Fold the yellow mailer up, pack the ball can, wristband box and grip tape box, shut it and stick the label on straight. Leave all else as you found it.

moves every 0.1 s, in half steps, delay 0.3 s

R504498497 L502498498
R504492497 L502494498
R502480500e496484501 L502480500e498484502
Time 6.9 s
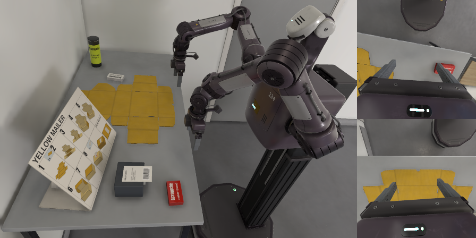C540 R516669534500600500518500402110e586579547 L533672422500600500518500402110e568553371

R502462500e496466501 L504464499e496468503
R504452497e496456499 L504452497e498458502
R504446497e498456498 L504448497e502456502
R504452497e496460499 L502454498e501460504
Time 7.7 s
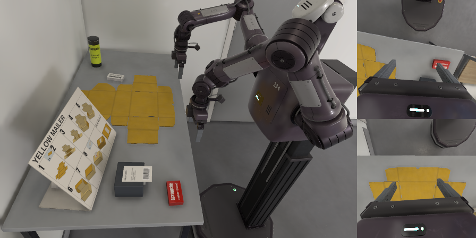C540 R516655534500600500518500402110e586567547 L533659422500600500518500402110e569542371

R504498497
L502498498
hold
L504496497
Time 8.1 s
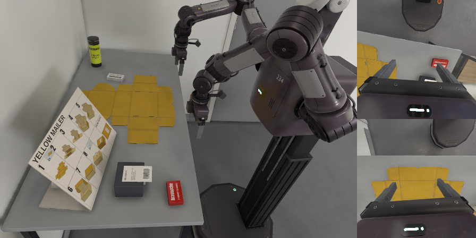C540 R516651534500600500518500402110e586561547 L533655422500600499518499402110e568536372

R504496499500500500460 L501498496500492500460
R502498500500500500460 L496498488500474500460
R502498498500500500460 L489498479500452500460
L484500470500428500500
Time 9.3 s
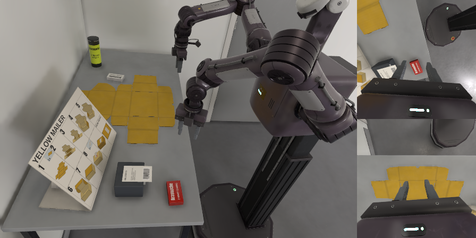C540 R516651534500600500518500402035e586561548 L525656409500600500598500478046e563543357

L479506462500406500500
L479508462500406500500
L479510462500406500500
L481510464500408500500e493526479
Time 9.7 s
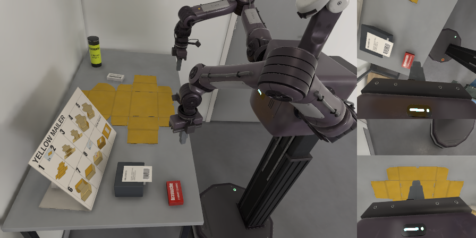C540 R516651534500600500518500402000e586561548 L520657400501600500588499548000e561548349

L481510464500408500500
L481510462498406500500
L481512462498406500500
L479514462500408502500
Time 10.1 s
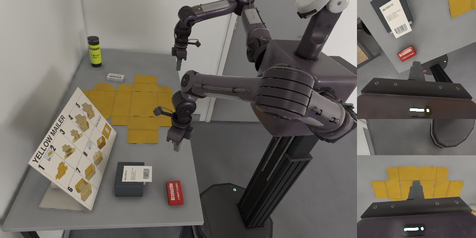C540 R516651533500600500518500402000e586561548 L515660393501600501534499594000e560555342

L479514462500408502500e496530482
L481514460500406500500e496526486
L481514462500406500500e496530486
L481516464500406500500e494532489
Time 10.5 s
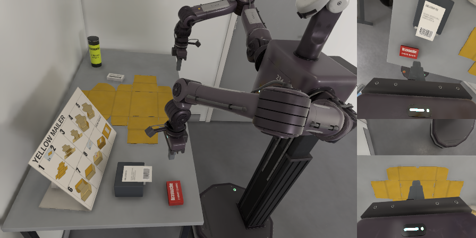C540 R516651534500600499518500402000e586561548 L510663384500600500463500593000e559562336

L479518462500406500500e494532489
L479518462500408500500e495532491
L481520462500408500500e495532493
R504498499 L481520462500406500500
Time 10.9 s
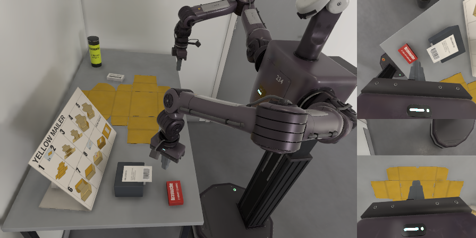C540 R516651534500600499518500402000e586561548 L505666376500600500411500545000e559568332

L479520462500406500500
L479522462500406500500
L481522462500408500500
L481522462498408502500e494526503
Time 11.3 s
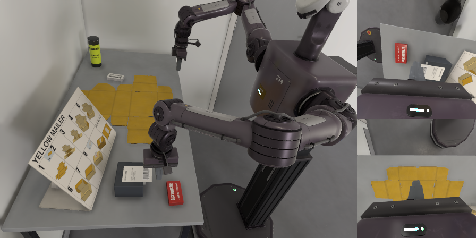C540 R516651534500600500518500402000e586561548 L500671368500600500403500475000e558575329

L481524462498406500500
L481524462500406500500e491520509
L481522466500414502500e491516511
L486518474500434502500e493516509
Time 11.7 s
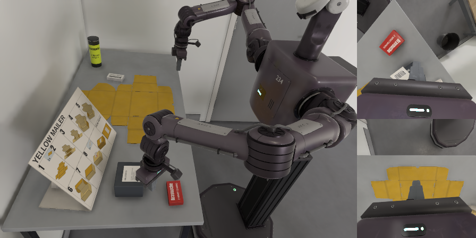C540 R516651534500600500518500402000e587561548 L495676360500600499444500417000e558582327

L493514481500456500500
L499504490500480500500
hold
L502498500500500502500
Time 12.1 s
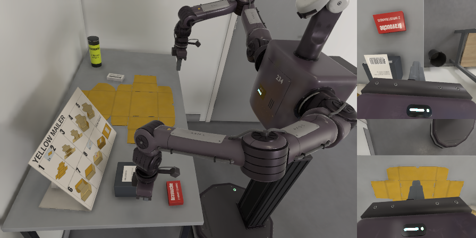C540 R516651534500600500518500402000e586561548 L491681354500600500499500400000e557586328

hold
hold
hold
hold
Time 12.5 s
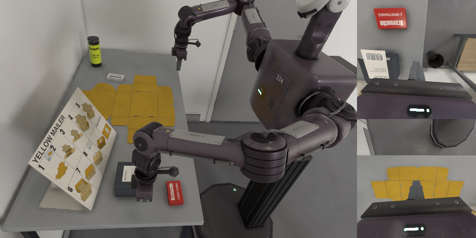C540 R516651534500600500518500402000e586561548 L491682353500600499504499400000e556587328

R506496497 L506498497
R508496497
hold
hold
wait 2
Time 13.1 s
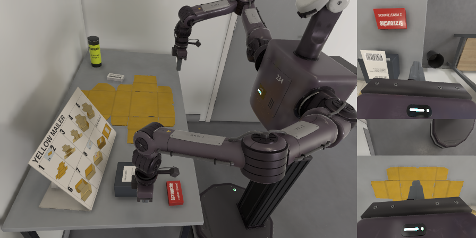C540 R516651533500600500517500402000e587561548 L491682353500600500504500400000e557587328

R502502500500502500500
R500510500496506503500
R498518500493508505500e501528510
R496528501491512505500e502546516 L504498499
R492536497488514504500e496552517
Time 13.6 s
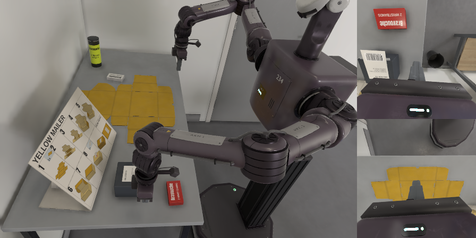C540 R516652534500600499516499401000e587561548 L491681353500600500504500400000e557587328

R489546489486516504500e494560517
R483554480484518504500e492574517
R478562469484516504500e486582514
R472568455484514504500e475586507
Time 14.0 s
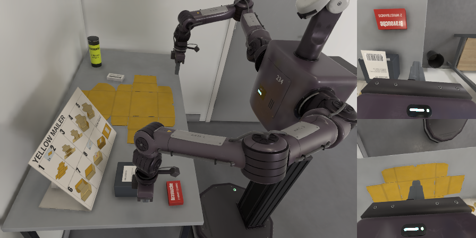C540 R514659533496600491507491401000e588569551 L491681353500600500504500400000e557587328

R466570440484512502500
R459570423484510502500e453588492
R453568407486506502500e443584479
R446558394490502501500e427576467
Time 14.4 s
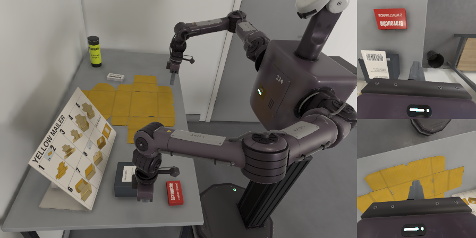C540 R508674525492597479495479402000e585585553 L491681353500600500504500400000e557587328

R446550384494498501500e422564458
R444538378499494504500e417552449
R444526378503492506500e413536441
R442514381507490507500e410520433
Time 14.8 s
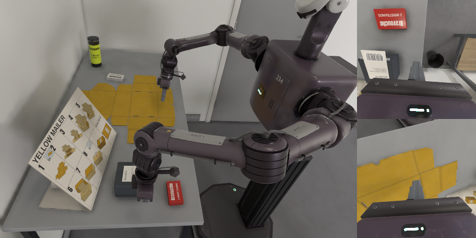C540 R496688504492595470492469405000e573603549 L491681353500600499504499400000e557587328

R443502389510488511500e414506429
R444492398514488512500e420492426
R446482410516490514500e426482425
R447474422518490516500e436478426
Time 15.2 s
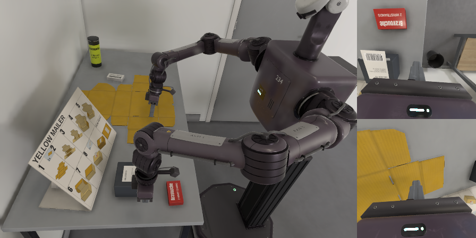C540 R483694477490595472500472404000e554611536 L491682353500600500504500400000e557587328

R451470436518490518500e444470429
R455468447517492518500e455466437
R458468459517494518500e464470442
R464468469514494516500e471472449
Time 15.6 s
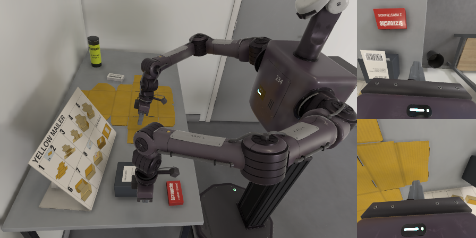C540 R470690458481597483511485402000e539607521 L491681353500600500504500400000e557587328

R471472478512496513500e478474458
R480478485509498509500e486480470
R491486491505498507500
R498494498
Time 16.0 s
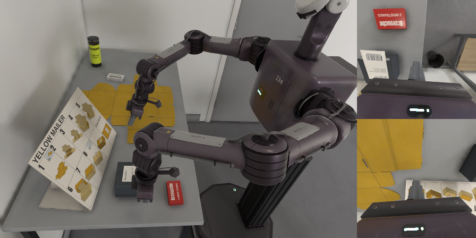C540 R461684450470595493517498401000e531600509 L491682353500600500504500400000e557587328

R502498500500500500500
hold
hold
hold
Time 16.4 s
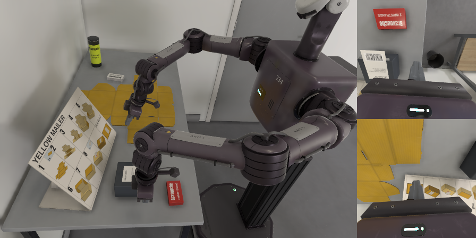C540 R459681448466594496518502402000e530597506 L491681353500600500504500400000e557587328

hold
R504498501
R503498504
hold
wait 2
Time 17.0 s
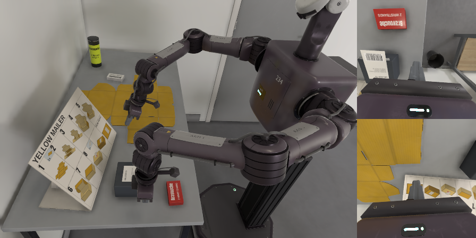C540 R459681448466594496518502402000e529597506 L491681353500600500504500400000e557587328

B500499500
B501494499
B501487498
B502479498
B503471497
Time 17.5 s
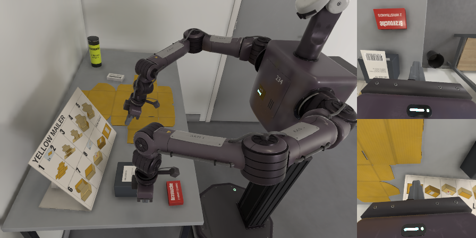C540 R459681448466594496518502402000e529597506 L491682353500600500504500400000e557587328

B504464496
B504458495
B505452494
B505447494
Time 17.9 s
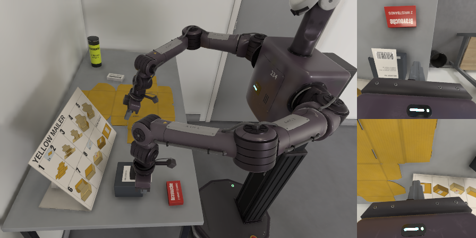C540 R456681460466594496517502401000e528597515 L488682364500600500503500400000e554587337

B506444494
B506441493
B506438492
B506436492
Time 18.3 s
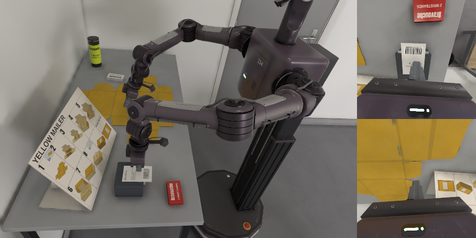C540 R450681484466594497515502401000e523597537 L480682388500600500501500400000e547587358

B506436493
B506437493
B506438493
B506441493
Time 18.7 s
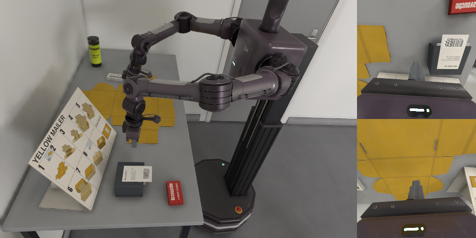C540 R444681515466594497513502401000e518597566 L472682418500600500499500400000e538587387

B506444493
B505448494
B505453495
B504460495
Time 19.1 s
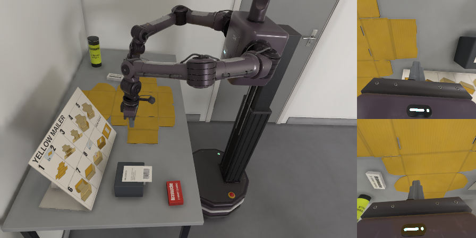C540 R439681546466594498511502401000e514597595 L465681448500600499497499400000e529587415

B503466496
B503473497
B502480498
B501488498
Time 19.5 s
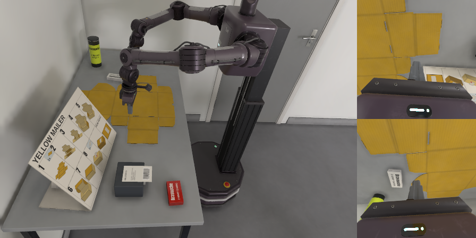C540 R435682569466594498509501400000e511597617 L459681471500600499495499400000e523587437

B501495499
hold
hold
hold
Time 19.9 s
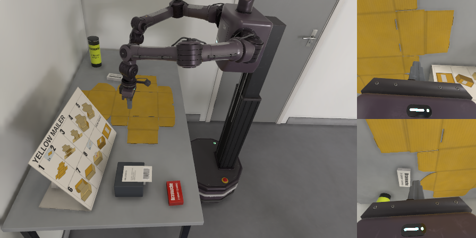C540 R434681577466594499508501400000e510597627 L458681479500600499494499400000e521587447

hold
hold
R501536510 L476536485499492520500
R500576514 L447576469499484538500
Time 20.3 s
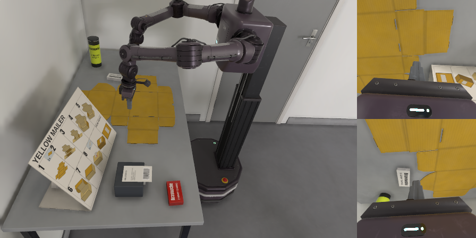C540 R434681576466594499508502400000e510597627 L458682478500600500494500400000e521587447

R500590516 L438592460498482545500
R500584516 L441584463498484545500
R502570512 L467568478500490528500
R505550505e497522480 L491550493e496530513
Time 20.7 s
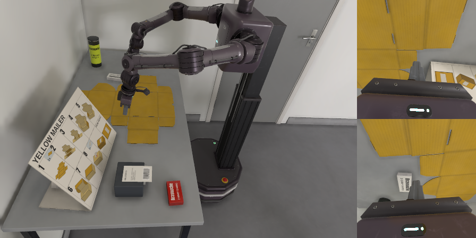C540 R434692579466594499508502400000e510601627 L450692475482598498502498400000e522592444

R504530501 L500530500
R502516500 L502518500
R502512500 L504512499
R502510500 L504510499
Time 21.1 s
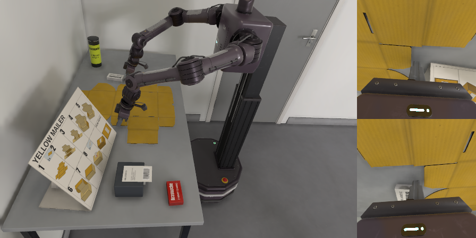C540 R434707581466594499508502400000e511608624 L443706470467594496508499400000e524601443

L502506500
hold
hold
hold
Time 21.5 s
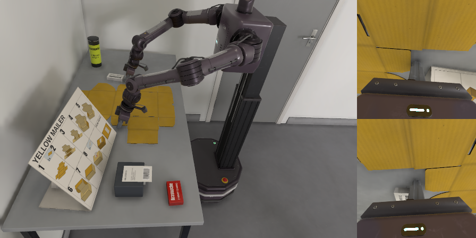C540 R433709581466594499508502400000e511610623 L443709470466594496508499400000e524603444

R505502491 L501500506
R504504485 L502502512
R505504479498498500500 L500502516
R505504475 L500502516
R503500479 L500500514
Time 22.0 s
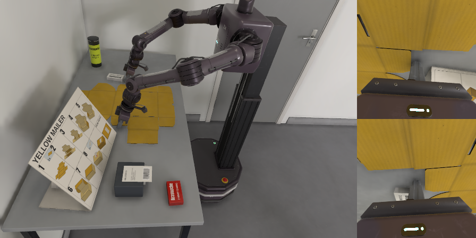C540 R434709581466594500508502400000e510610623 L443709471466594495508498400000e524604444

R502494486 L499494510
R503482492494500499500 L501480506506500501500
R503466492488500500500 L501466508510500503500
R504458487486500500500 L504460514512500502500
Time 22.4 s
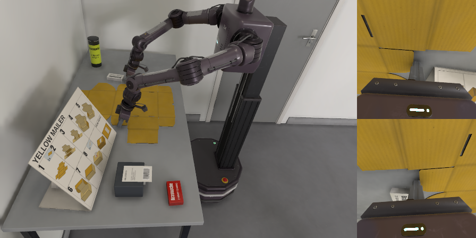C540 R434709578466594499509502400000e510610622 L443709473466594495509498400000e523604445

R506458481486500500500 L503460520514500502500
R505458465484500500500 L499456536516502502500e499484496
R505456447482498498500e496488497 L497456553518502502500
R507468429480498499500e492492487 L497470571520502501500
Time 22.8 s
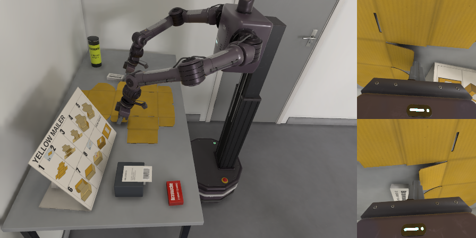C540 R434703577466594492508495400000e511608625 L443703474465594501509505401000e525602441

R509490418480498499500 L495490581520502501500
R506504425482500498500 L494504573518500500500
R507506429484500498500 L495506571516500502500
R510518436490500499500 L500520564510500503500
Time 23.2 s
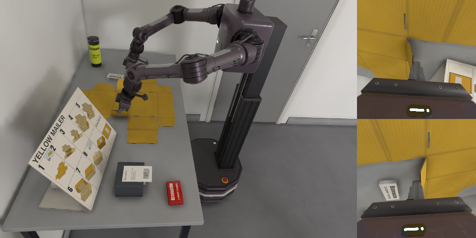C540 R435695565467592480508482402000e511605627 L442695485464592514508518402000e526598440

R509532446 L501532554506500501500
R507538461498500500500 L501538540e481522543
R505536475 L499534526
R502524488 L500524514
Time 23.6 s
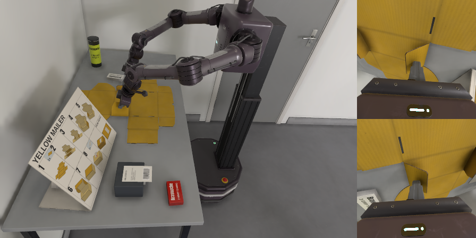C540 R436699550468590472508473404000e510610621 L441699500463590522508527404000e523603445

R503516494 L503516508
L502508502
R503496504 L503496496
R501464526 L505462473
